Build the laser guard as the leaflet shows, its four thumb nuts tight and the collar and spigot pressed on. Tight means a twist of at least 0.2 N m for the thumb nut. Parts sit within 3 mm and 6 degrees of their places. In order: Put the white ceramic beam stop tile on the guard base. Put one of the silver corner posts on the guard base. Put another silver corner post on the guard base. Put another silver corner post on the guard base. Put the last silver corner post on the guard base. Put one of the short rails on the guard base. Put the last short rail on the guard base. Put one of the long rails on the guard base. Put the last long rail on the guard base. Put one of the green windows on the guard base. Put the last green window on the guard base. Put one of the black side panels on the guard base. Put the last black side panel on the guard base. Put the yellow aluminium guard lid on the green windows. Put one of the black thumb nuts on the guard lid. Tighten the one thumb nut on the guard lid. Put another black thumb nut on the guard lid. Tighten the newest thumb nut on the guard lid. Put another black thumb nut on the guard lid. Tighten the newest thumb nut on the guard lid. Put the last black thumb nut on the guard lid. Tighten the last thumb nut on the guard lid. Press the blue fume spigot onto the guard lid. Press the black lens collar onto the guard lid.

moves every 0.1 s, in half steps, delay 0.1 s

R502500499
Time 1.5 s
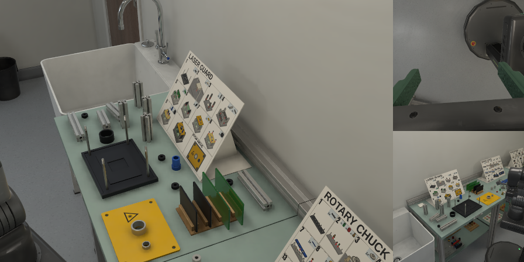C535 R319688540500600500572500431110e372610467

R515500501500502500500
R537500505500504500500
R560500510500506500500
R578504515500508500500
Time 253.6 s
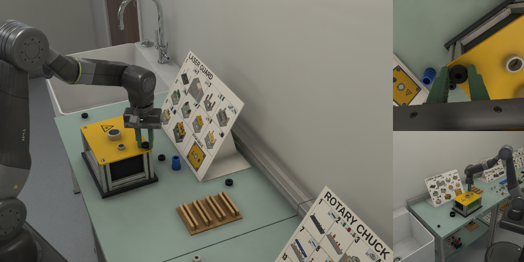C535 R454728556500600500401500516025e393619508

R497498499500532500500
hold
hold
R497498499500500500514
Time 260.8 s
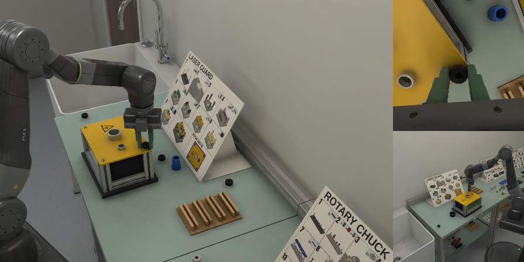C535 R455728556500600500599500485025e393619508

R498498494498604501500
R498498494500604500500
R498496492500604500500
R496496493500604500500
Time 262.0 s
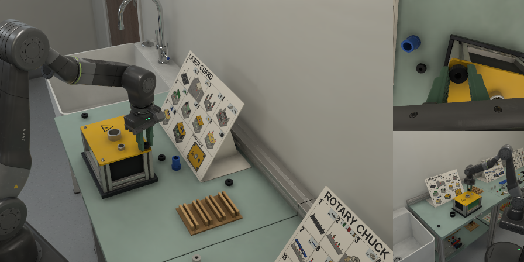C535 R454729556500600501423500436025e393619508

R498496494498602501500
R498498494500604500500
R498498494500600500500
R498498494498582501500
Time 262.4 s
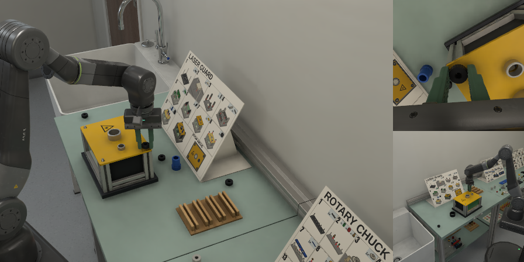C535 R454729556500600501400500507025e393619508

R498498494498560501500
R498498494498534501500
hold
hold
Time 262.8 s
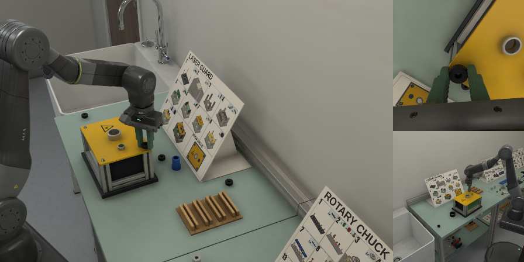C535 R454729556500600500409500542025e393619508

R498498494500500500514
hold
hold
hold
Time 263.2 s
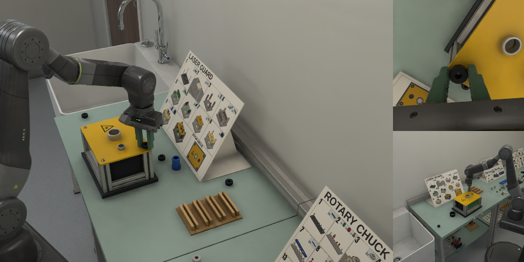C535 R454729556500600500409500542037e393619508

hold
hold
hold
R497498499
R498498501
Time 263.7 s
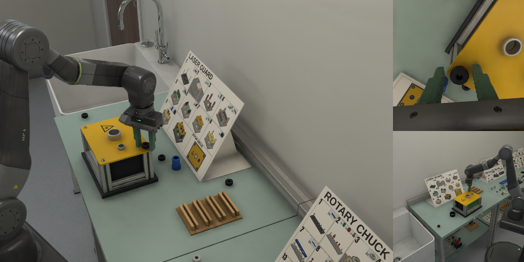C535 R454729555500600500409500542039e393619508

hold
hold
hold
R497498499500476500500
R497498499500446500500
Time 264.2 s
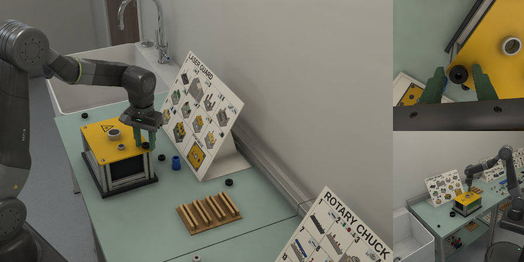C535 R454729556500600500409500542039e393619508

R499498498500422500500
R499498498500408500500
R499498498500400500500
R499498498500398500500
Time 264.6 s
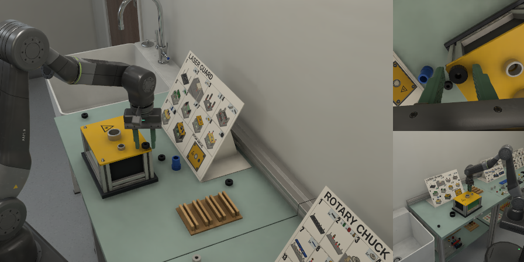C535 R454728556500600500400500490039e393619508

R499498498500398500500
R497498499500398500500
R497498499500400500500
R497498499500400500500
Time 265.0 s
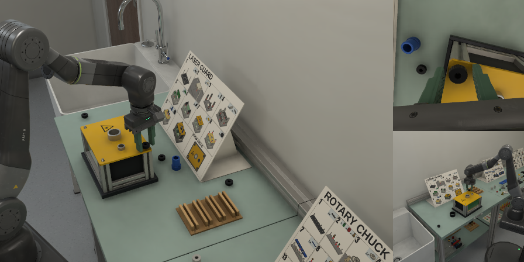C535 R454728555500600500435500424039e393619508

R497498499500398500500
R497498499500398500500
R497500499500398500500
R497500499500398500500
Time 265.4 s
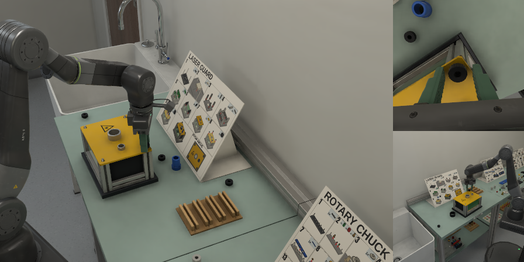C535 R454728555500600500506500400039e393619508

R497500499500398500500
R499500498500400500500
R499500498500400500500
R499498498500398500500
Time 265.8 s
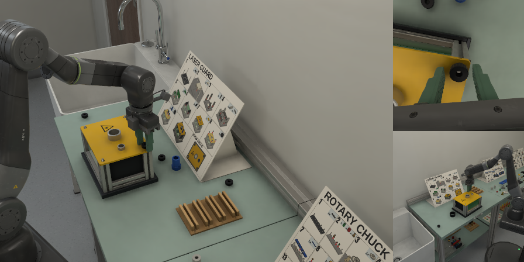C535 R454728555500600500573500432039e393619508

R499498498500398500500
R499498498500398500500
R499498498500398500500
R499498498500398500500
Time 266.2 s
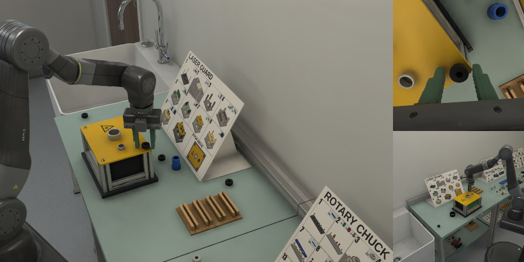C535 R454728555500600500600500492039e393619508

R499498498500400500500
R499498498500400500500
R497500499500398500500
R497500499500398500500
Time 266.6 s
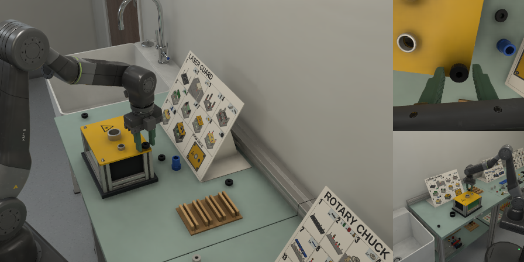C535 R455728556500600500578500563039e393619508

R499498498500398500500
R501498497500398500500
R499498498500398500500
R499498498502402499500
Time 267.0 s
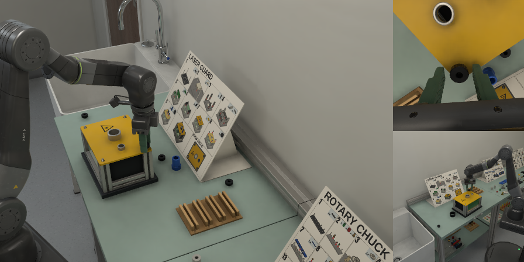C535 R455728556500600499512501599039e394619508

R497498499502420499500
R497498499500442500500
R497498499500470500500
R499498498500490500500
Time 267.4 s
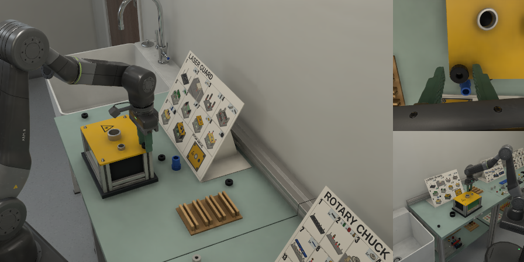C535 R455728556500600500446500584039e393619508

hold
hold
R497500499500502500461
hold
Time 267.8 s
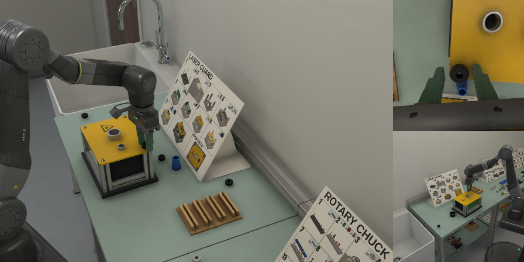C535 R455728556500600500442500581039e393619508

hold
hold
hold
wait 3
R499498498500524500500
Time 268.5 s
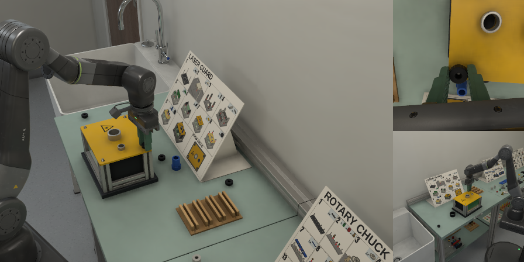C535 R454728556500600500442500582025e393619508

R499498498500554500500
R499498498500578500500
R501498497500592500500
R501500497500600500500
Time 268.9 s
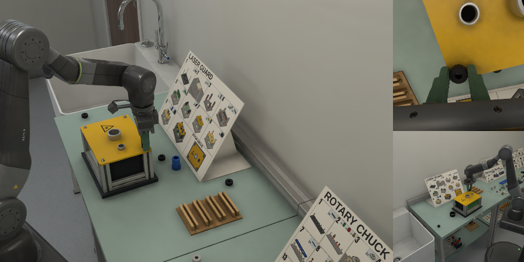C535 R454728556500600500483500599025e393619508

R501500497499602498500
R501500497499602498500
R499500496499602498500
R499500496500602500500
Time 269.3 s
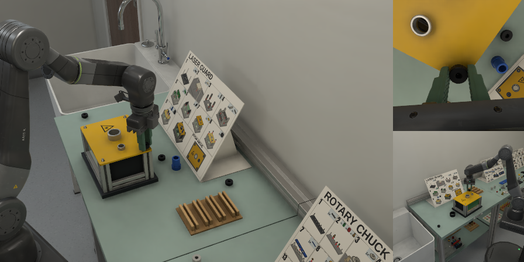C535 R455728556500600500556500583025e393619508

R499500496500602500500
R499500496500602500500
R499500496500602500500
R498500494500602500500
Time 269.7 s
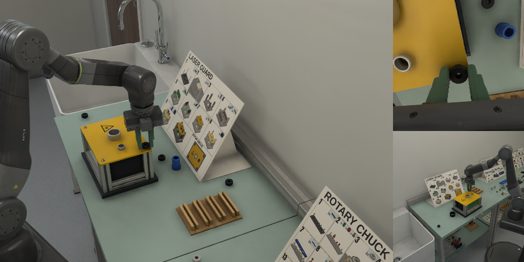C535 R455728556500600500598500521025e393619508

R498500494500600500500
R498500494498600501500
R498500494498602501500
R498500494498602501500
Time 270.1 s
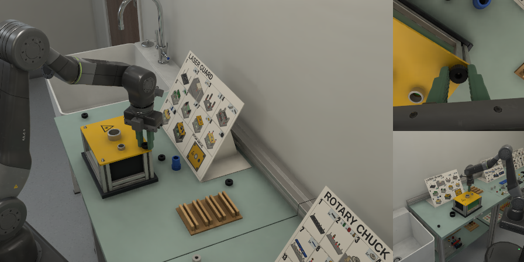C535 R455729556500600500586500448025e393619508

R496500495500602500500
R496500495500602500500
R496498495498602501500
R496498495498602501500
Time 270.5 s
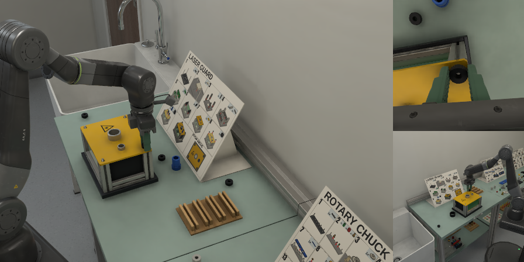C535 R455729556500600500526500403025e393619508

R496498495500602500500
R497498497500602500500
R497498497500602500500
R497500497500602500500
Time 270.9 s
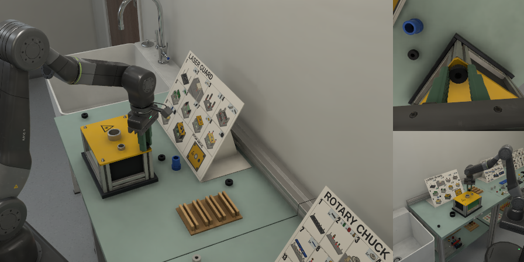C535 R454729556500600500451500413025e393619508

R497500497500602500500
R497500497500602500500
R497498497500600500500
R497498497500600500500
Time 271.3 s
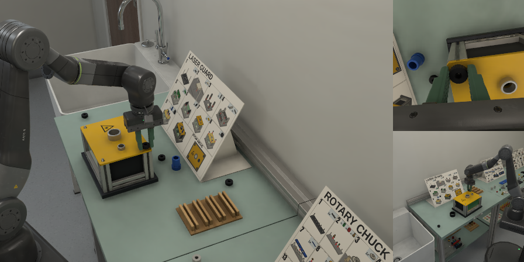C535 R454729556500600500408500462025e393619508

R497498499500598500500
R497498499500582500500
R499498498500558500500
R499498498500532500500
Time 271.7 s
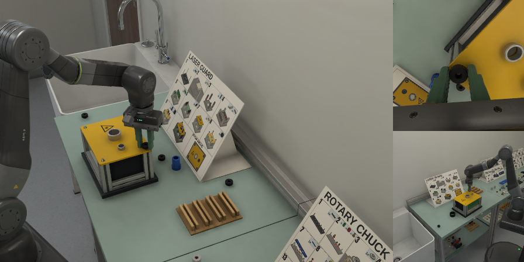C535 R454729556500600500406500535025e393619508

hold
hold
R499498498500500500515
R499498498500500500513
hold
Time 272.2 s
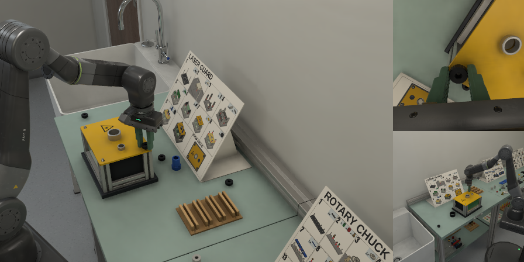C535 R454729556500600500410500543025e393619508

hold
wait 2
R497500499
hold
hold
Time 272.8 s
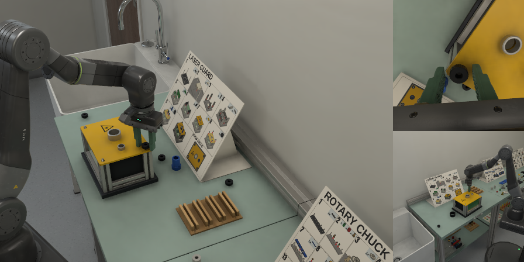C535 R454729556500600500410500543038e393619508

hold
R499498496500474500500
R499498496500446500500
R499498498500422500500
R497498499500406500500
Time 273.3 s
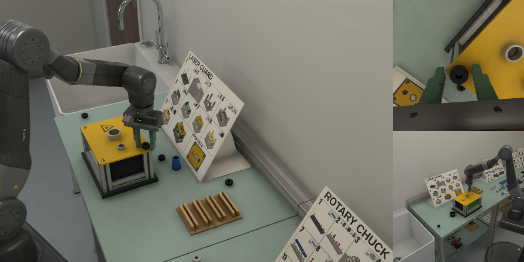C535 R454729556500600500403500525038e393619508

R497500499500400500500
R499498496500398500500
R499498498501398502500
R497498499501398502500
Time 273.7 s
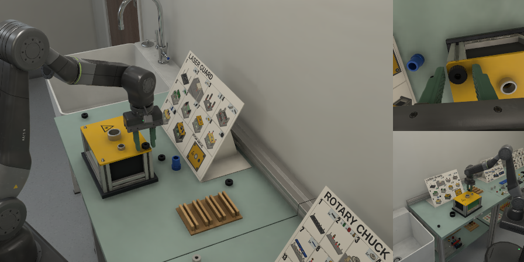C535 R454729555500600500407500463038e393619508

R497500499500398500500
R497500499500398500500
R497500499500400500500
R499500498500400500500
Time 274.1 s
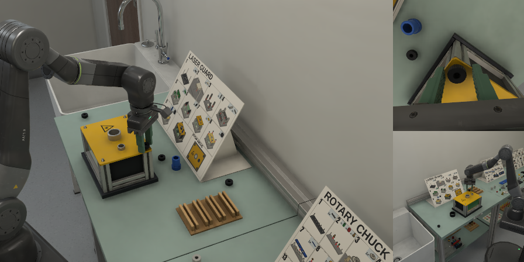C535 R454729555500600500468500405038e393619508

R499498498500398500500
R499498498501398502500
R499498498501398502500
R499500498500398500500
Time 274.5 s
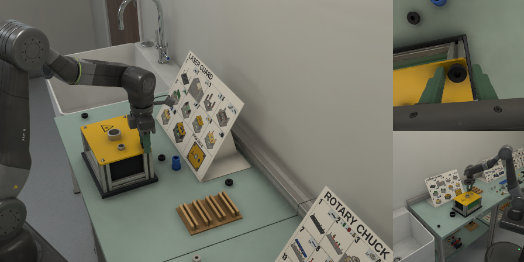C535 R454729555500600500534500406038e393619508

R497500499500398500500
R496498499500398500500
R498498501500398500500
R499498498500398500500
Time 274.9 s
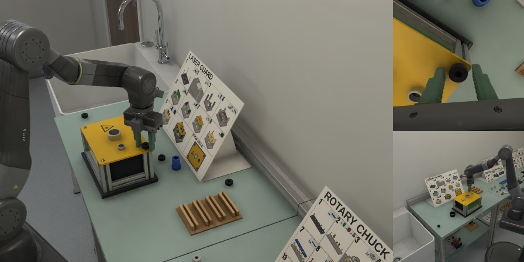C535 R454729555499600499593500464038e393619508

R499498498500398500500
R497496499502398499500
R497498499502398499500
R497498499500400500500
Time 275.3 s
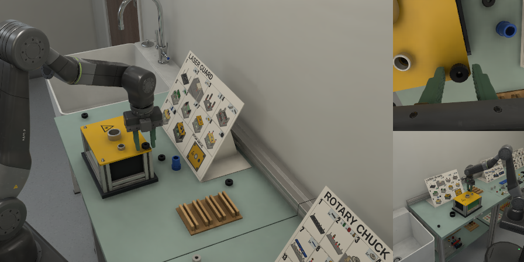C535 R455729555500600499595500530038e393619508

R499498498500400500500
R499498498500398500500
R499500498500398500500
R497500499500398500500
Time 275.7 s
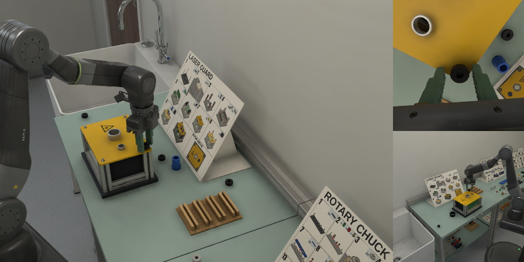C535 R454729555500600500540500592038e393619508

R499500498500398500500
R499498498500402500500
R499498498500420500500
R497498499500442500500
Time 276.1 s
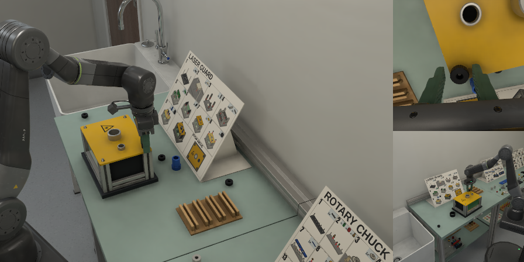C535 R454729556500600499474501597038e393619508

R497498499500468500500
hold
hold
R499500498502502499462
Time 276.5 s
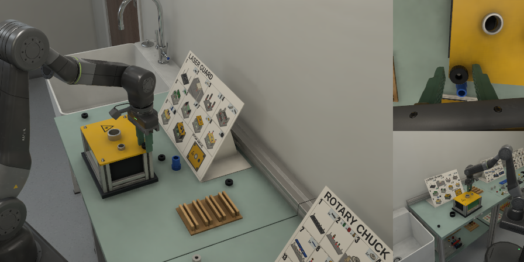C535 R454729556500600499441501581038e393619508

hold
R499498498500500500500
hold
R499498498
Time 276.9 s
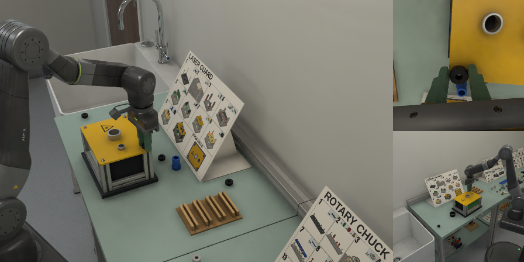C535 R454729556500600500442500581025e393619508

hold
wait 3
R499498498500526500500
R500498500500554500500
R499498498500578500500
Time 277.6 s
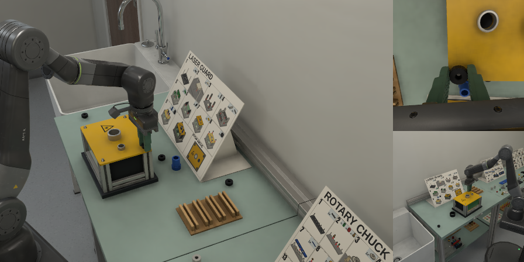C535 R454729556500600500453500588025e393619508

R501498497500592500500
R501498497500600500500
R501498497499602498500
R501498496499602498500
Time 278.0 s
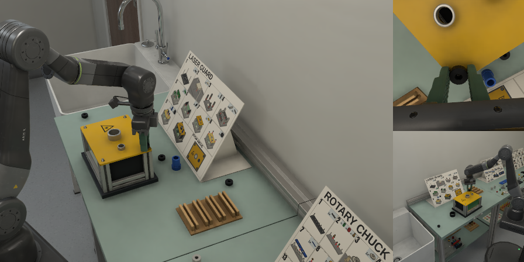C535 R454729556500600500520500598025e393619508

R501498496500602500500
R501498496500604500500
R500498494500604500500
R498498494499602498500
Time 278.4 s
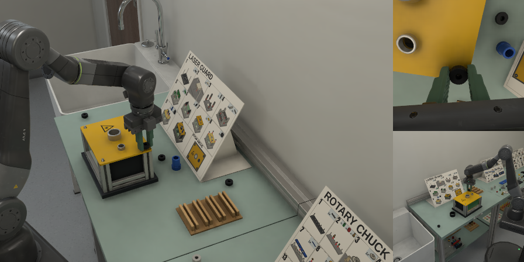C535 R454729556500600500582500557025e393619508

R498498494498602501500
R498498494498604501500
R498498494498604501500
R498498494500604500500
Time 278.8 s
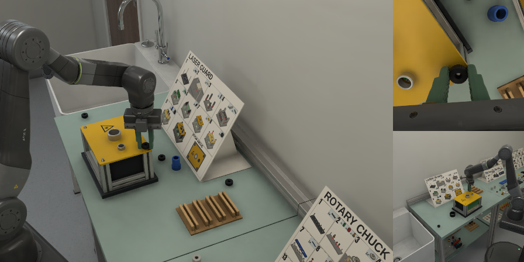C535 R455729556500600500599500485025e393619508

R499498496500604500500
R499498496500604500500
R499498498500604500500
R499498498500602500500
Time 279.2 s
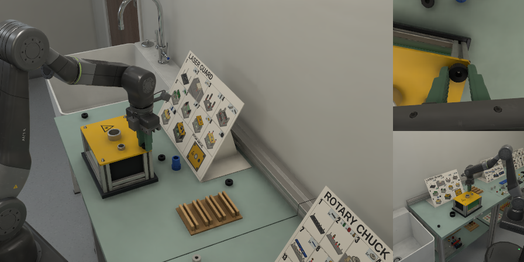C535 R454729555500600500561500420025e393619508

R501498497500604500500
R499498498500604500500
R499498498500604500500
R499500498500604500500
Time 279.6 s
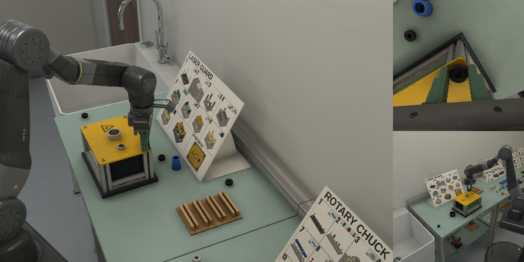C535 R454729556499600500489500401026e393619508

R499500498500602500500
R499500496500604500500
R499500496499604498500
R497500499500604500500
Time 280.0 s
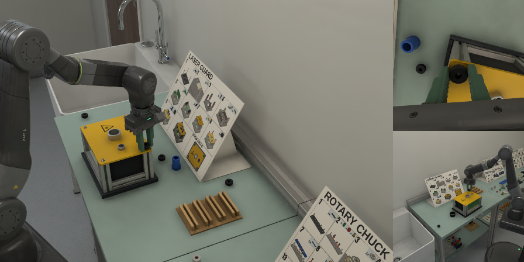C535 R454729556500600500423500436026e394619508

R497500499500604500500
R499500496500602500500
R499498496500600500500
R499498498500582500500
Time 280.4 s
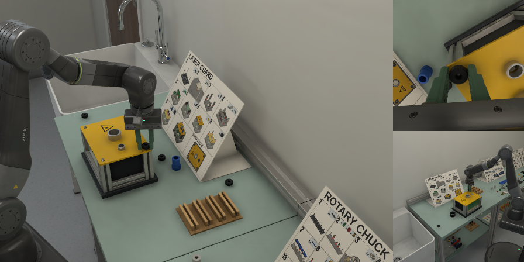C535 R454729556500600500400500507026e394619508

R500498500500560500500
R500498500500532500500
R499498498499512498500
hold
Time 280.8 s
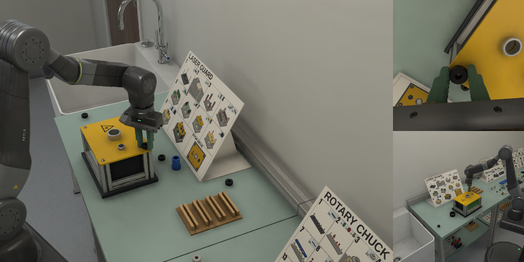C535 R454729556500600500409500541025e394619508

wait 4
R501498496
hold
hold
R501498496500500500515
R501498496500500500513
hold
hold
